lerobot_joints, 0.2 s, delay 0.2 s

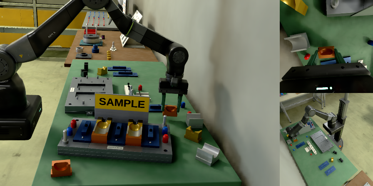R joints 0 59 56 0 66 98, 709 -67 911, -1 0 -100, -99 14 1, 50. Torso joints 487. Base. Camera 423 -1146 1412, 13 92 -37, 99 -12 6
{"j1.pos": 0.2, "j2.pos": 59.0, "j3.pos": 55.8, "j4.pos": 0.1, "j5.pos": 65.5, "j6.pos": 97.7, "grip.pos": 45, "t1.pos": 487.3, "forward.pos": 0.0, "left.pos": 0.0, "turn_left.pos": 0.0}

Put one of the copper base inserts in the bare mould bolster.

{"j1.pos": -3.5, "j2.pos": 49.8, "j3.pos": 67.5, "j4.pos": 0.3, "j5.pos": 62.7, "j6.pos": 88.1, "grip.pos": 36, "t1.pos": 487.4, "forward.pos": -0.1, "left.pos": 0.0, "turn_left.pos": 0.0}
